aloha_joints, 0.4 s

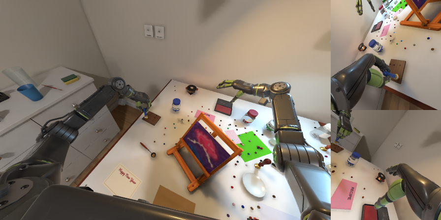R joints 54 28 -13 51 88 -73 -67, 659 -249 167, 28 41 -87, 48 73 50, 96, tips 15 -12 123, 21 106 124, 4 106 125, -13 107 122, -28 104 102. L joints 47 43 -41 86 81 -74 -41, 524 218 89, 1 2 -100, -40 92 1, 6, tips 15 -36 124, 24 -56 125, 7 -58 125, -10 -43 56, -22 -41 51. Torso joints 386. Base. Head 10 48. Camera 100 13 592, 66 12 -74, 17 -98 0
[0.827, 0.758, -0.711, 1.507, 1.419, -1.296, -0.721, 0.06, 0.015, -0.036, 0.124, 0.024, -0.056, 0.125, 0.007, -0.058, 0.125, -0.010, -0.043, 0.056, -0.022, -0.041, 0.051, 0.949, 0.485, -0.232, 0.887, 1.531, -1.273, -1.168, 1.00, 0.015, -0.012, 0.123, 0.021, 0.106, 0.124, 0.004, 0.106, 0.125, -0.013, 0.107, 0.122, -0.028, 0.104, 0.102, 0.386, 0.000, 0.000, 0.000, 0.173, 0.837]

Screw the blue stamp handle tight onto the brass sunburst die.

[1.044, 0.556, -0.820, 1.048, 1.597, -1.719, -1.552, 0.00, 0.017, -0.056, 0.116, 0.022, -0.047, 0.121, 0.006, -0.048, 0.121, -0.010, -0.043, 0.056, -0.021, -0.041, 0.051, 0.950, 0.485, -0.233, 0.885, 1.531, -1.273, -1.169, 1.00, 0.015, -0.012, 0.123, 0.021, 0.106, 0.124, 0.004, 0.106, 0.125, -0.013, 0.107, 0.122, -0.028, 0.104, 0.102, 0.386, 0.000, 0.000, 0.000, 0.172, 0.837]
